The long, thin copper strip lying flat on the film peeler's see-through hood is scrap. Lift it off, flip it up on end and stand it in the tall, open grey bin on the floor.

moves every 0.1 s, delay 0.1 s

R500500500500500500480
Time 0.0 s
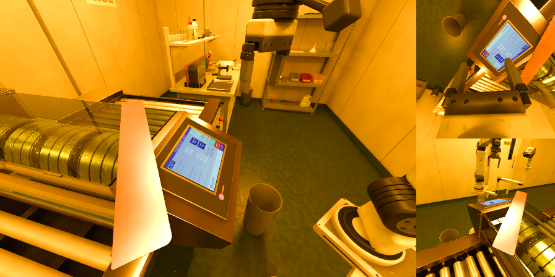C537 R528529321500600500415500447068

R497503498500501502500
R493507494500502505500
R487512491499503509500
R482515488499504512500
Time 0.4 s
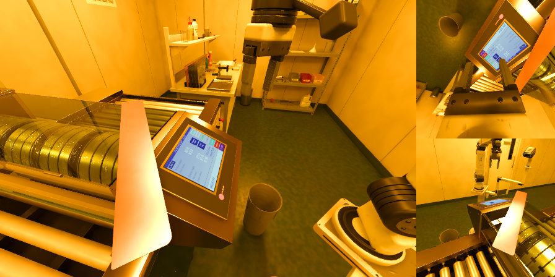C537 R526531319495600500414496449048

R478518485499506515500
R475521482499506517500
R473522480498506518500
R472521480498507519500
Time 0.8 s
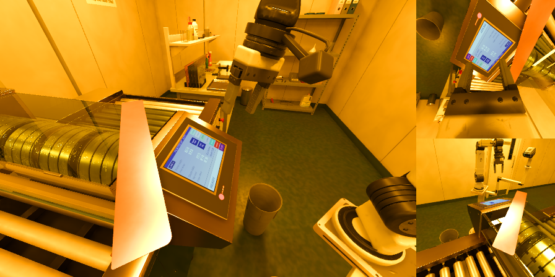C537 R516539312473596499413476456048

R473521481498507519500
R475521482498506519500
R476520483497506519500
R477520482497506519500
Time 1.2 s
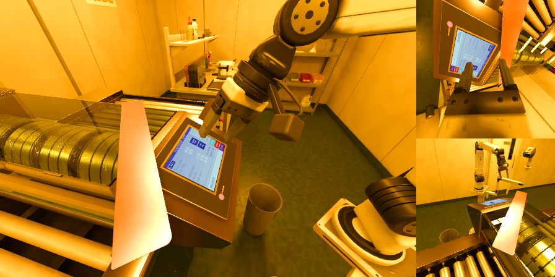C537 R505548304448586500420451466048

R480519482497506519500
R484518484497505519500
R487517486496505519500
R489517486496504518500
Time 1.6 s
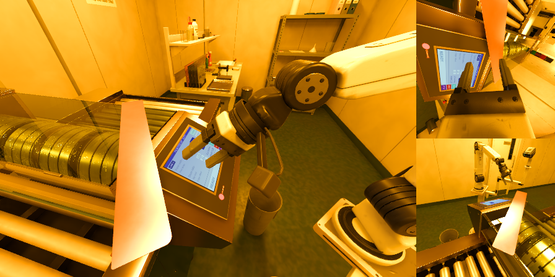C537 R497556297427568502434430475048

R492514488497503516500
R496509492497502512500
R498506496498502508500
R498505496498501507500
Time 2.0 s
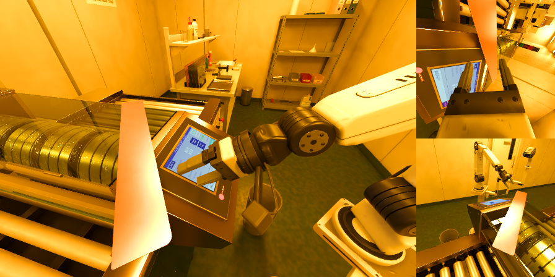C537 R495561293415553502447417481048

R497505495498500507500
R497507494497500510500
R497510493496500514500
R497511492494500517500
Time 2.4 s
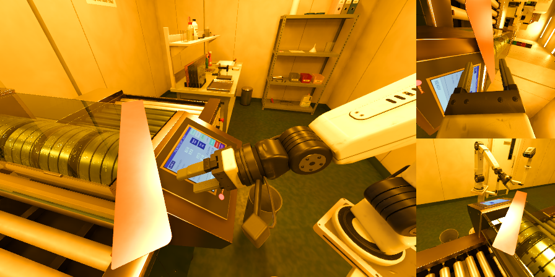C537 R493564291409541501460410485048

R498511492494500517500
R499510492494500516500
R500508493494499516500
R501506493495499514500
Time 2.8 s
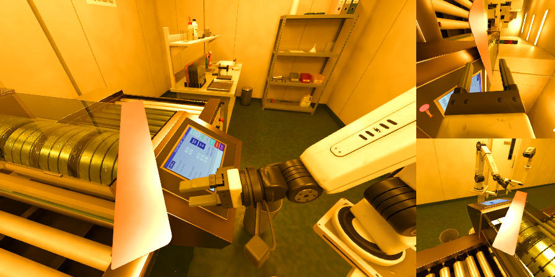C537 R493569288402518499482402493048

R502505494496499511500
R501504495496499508500
R501503496497499506500
R500502498499500504500
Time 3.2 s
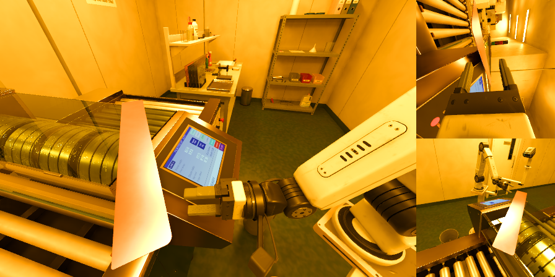C537 R493571285400503496497400499048

R500501499
hold
hold
hold
R493500501
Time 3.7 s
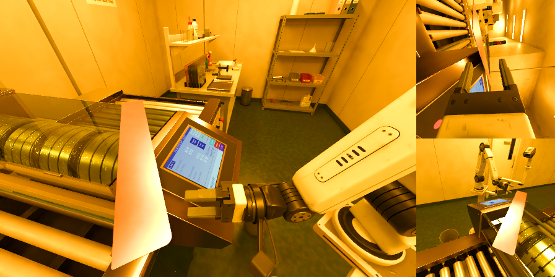C537 R493571285400500496500400500048

R486500501
R479502500
R475502499
R475502499
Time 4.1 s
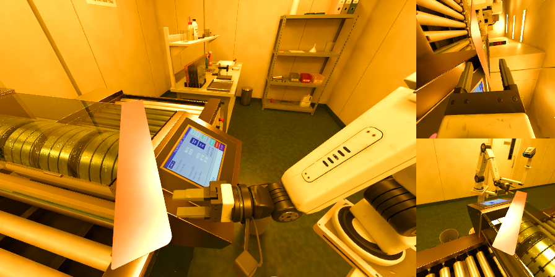C537 R487572285400500496500400500048

R479500500
R483499499
R485499499
R488500499
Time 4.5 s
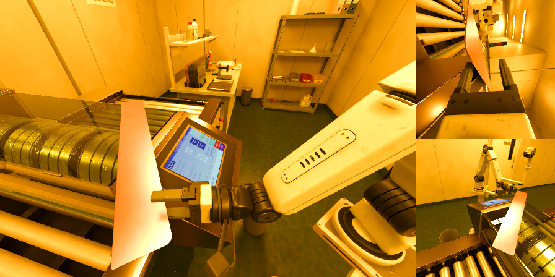C537 R478572284400500496500400500048

R491500501
hold
hold
R500500500
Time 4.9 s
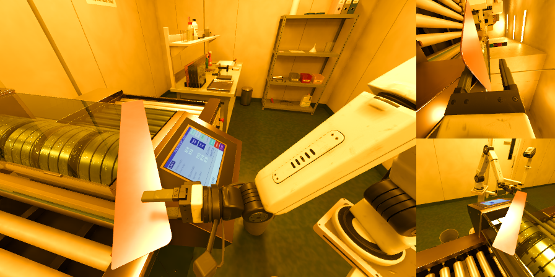C537 R475572285400500496500400500048

R500500500499500500460
R500500500500500500460
R500500500500500500467
hold
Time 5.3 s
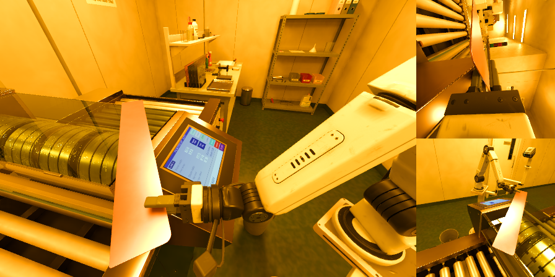C537 R475572285400500496500400500006

hold
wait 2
R500499500501500501500
hold
hold
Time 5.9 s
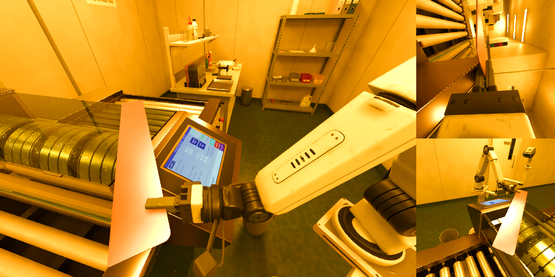C537 R475572285400501496499400501001

R499493500
R499487500
R499481499
R499479499502500501500
R500481499503500501500
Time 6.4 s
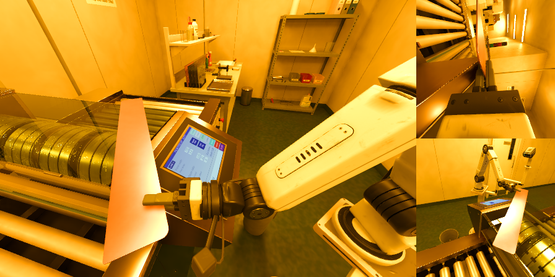C537 R475567285400501496499400501001

R500486499
R500493500502500501500
R500497500502500502500
R500500500
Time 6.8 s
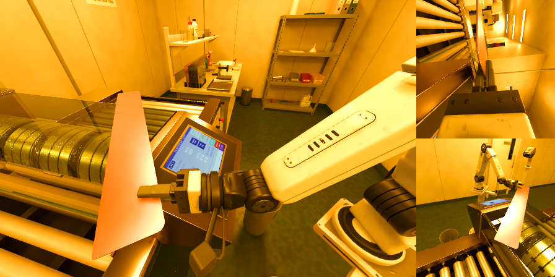C537 R475562284400501497499400500001

hold
hold
R502495507501502500500
R506491515500505500500
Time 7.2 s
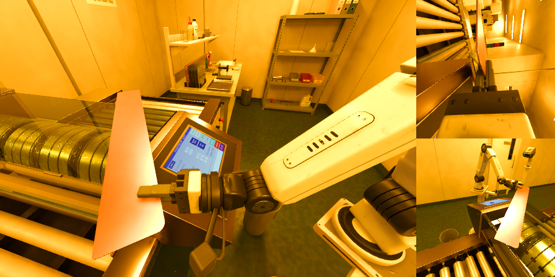C537 R475562284400500497500400499001

R509488524498508500500
R511486530497510500500
R513481536496512500500
R515478541496514499500
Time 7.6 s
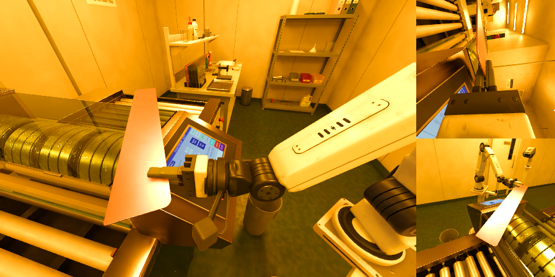C537 R478557293400502507499400504001

R518478545494516499500
R520480547493516499500
R522483549492516498500
R523486549491515498500
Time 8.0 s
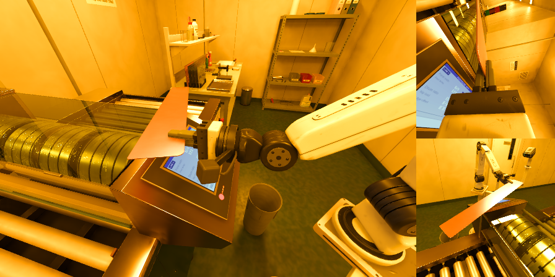C537 R485549312404506529498401515001

R525490548490515498500
R526493546489514498500
R525498544488513499500
R523502542488512499500
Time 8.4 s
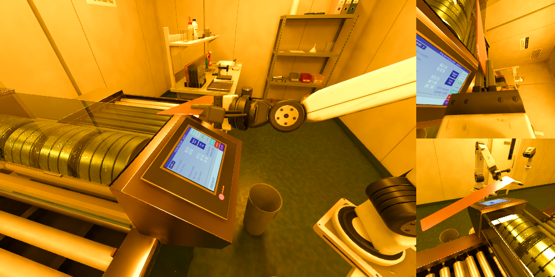C537 R495544332414517547499405532001

R523506540487512499500
R525508539487512499500
R528511537487511500500
R528513533487510500500
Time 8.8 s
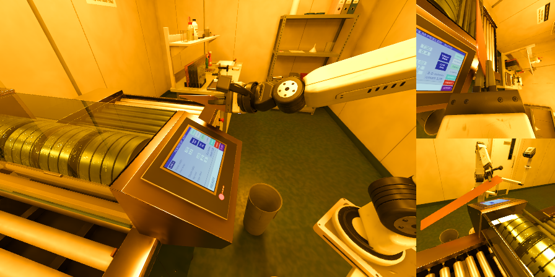C537 R504546348422528556505413549001

R521510523491507501500
R513505513496504501500
R508502507499502500500
R507502506499502499500
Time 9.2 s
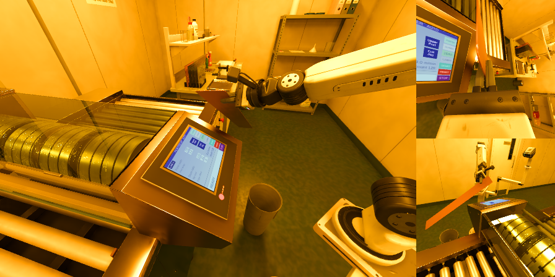C537 R515551360429538560513424563001

R508503507499502499500
R508503507498502500500
R507503506498502500500
R507502506498502500500
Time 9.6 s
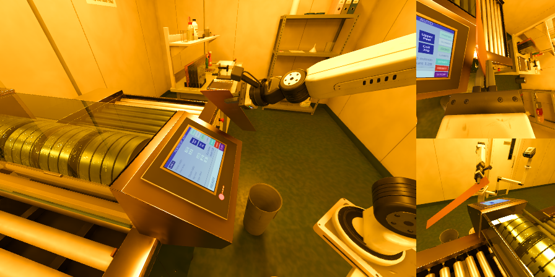C537 R518552363431540560514426566001

R508503507498502499500
R508503507498502499500
R509503508498502500500
R515506511496504502500
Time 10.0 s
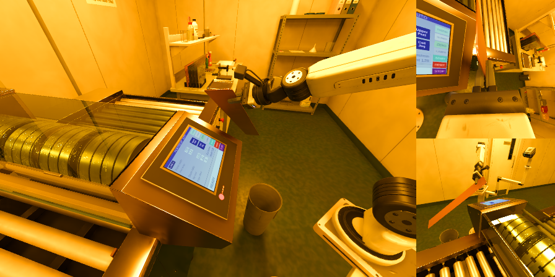C537 R521554366433543560516429569001

R521510514495505503500
R523512516495505504500
R529513518494505505500
R540517523492508507500
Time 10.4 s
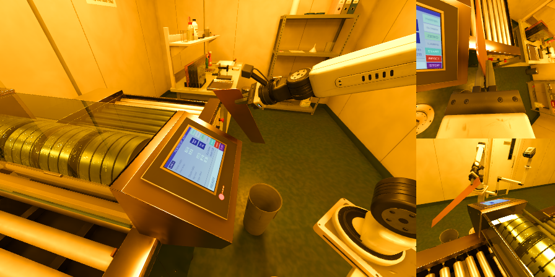C537 R528557371436547561523436574001

R550520527490510509500
R550522525491511508500
R548523521492511507500
R547525518493511508500
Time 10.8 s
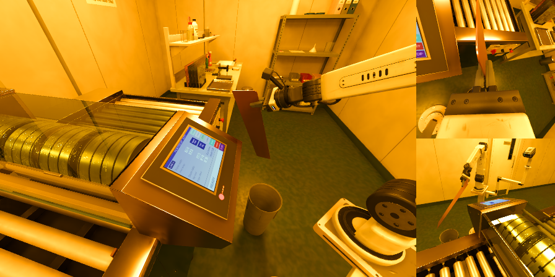C537 R546565381437548562539451578001

R547528516493510509500
R547529515494511509500
R547531514494512509500
R545534513495512509500
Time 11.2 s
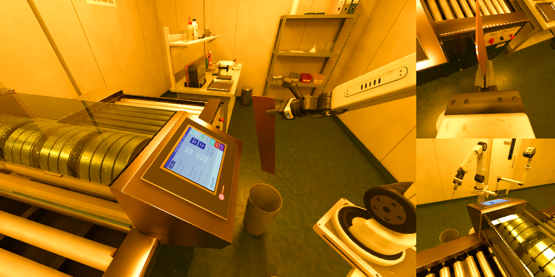C537 R566576388440546566557466575001

R545534512495511510500
R545532511496512510500
R543529509496512509500
R538526507497511508500
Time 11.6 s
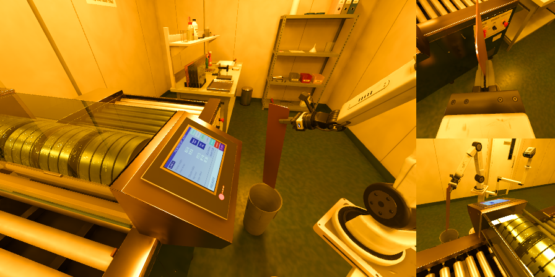C537 R585590393444541572573482566001

R532523505497509508500
R527520505498507506500
R520516505498506505500
R514512503499505503500
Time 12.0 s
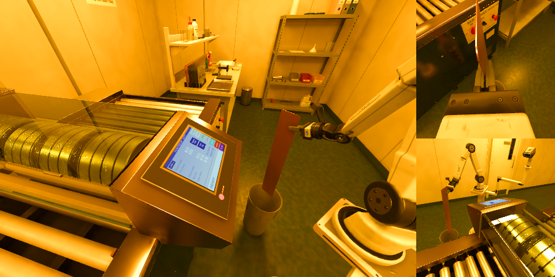C537 R599601396450537578582494556001

R508508501499503502500
R503503501
R501500501499500500500
R500500500499500500500
